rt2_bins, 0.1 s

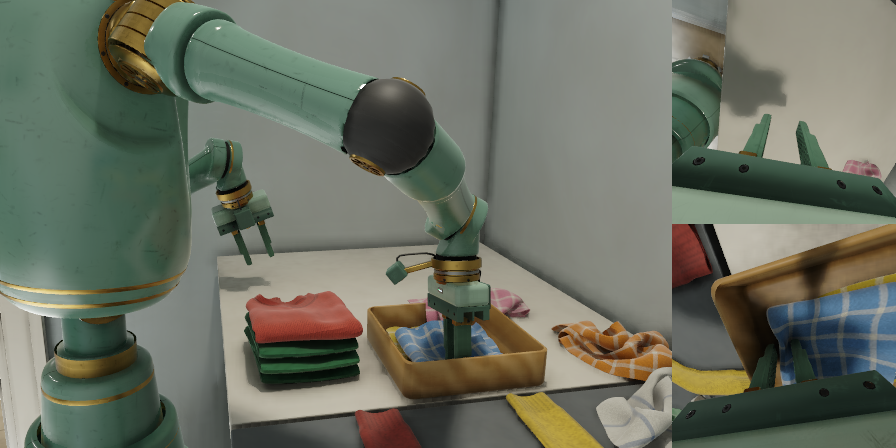R 377 -442 827, -7 -15 -99, 41 90 -17, 22. L 344 68 870, 33 -3 -94, 86 -39 32, 36. Base. Camera -233 -977 1222, 58 78 -24, 81 -59 1

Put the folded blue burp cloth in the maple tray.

0 128 129 128 128 128 128 209 128 128 128 128 128 128 171 128 128 128
